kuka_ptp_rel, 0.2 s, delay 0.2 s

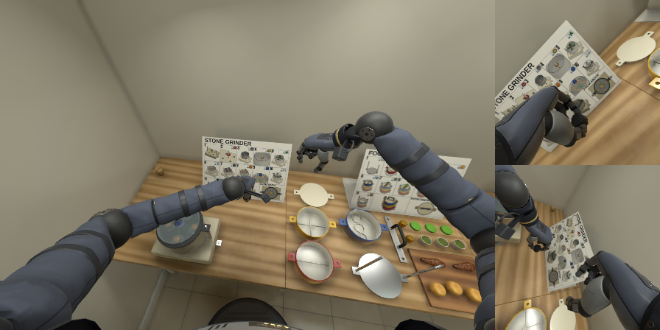R joints 47 51 -42 109 70 -71 -2, 531 -200 376, 0 0 -100, 70 71 0, 27, tips 14 18 124, 15 75 126, 6 44 74, -10 40 66, -22 39 60. L joints 46 20 -77 90 19 -62 55, 534 -3 178, 1 0 -100, -94 34 -1, 11, tips 16 -30 124, 16 -67 125, 7 -45 63, -10 -43 56, -22 -42 51. Torso joints 922. Base. Head 0 49. Camera 129 0 831, 66 0 -75, 0 -100 0

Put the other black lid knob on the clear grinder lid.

R: PTP_REL {A1 -0.02, A2 0.04, A3 0.01, A4 0.10, A5 -0.02, A6 -0.01, A7 0.06}
R: GRIP(27.1)
L: PTP_REL {A1 -1.02, A2 4.06, A3 1.00, A4 6.77, A5 -0.70, A6 -3.13, A7 1.81}
L: GRIP(0.0)
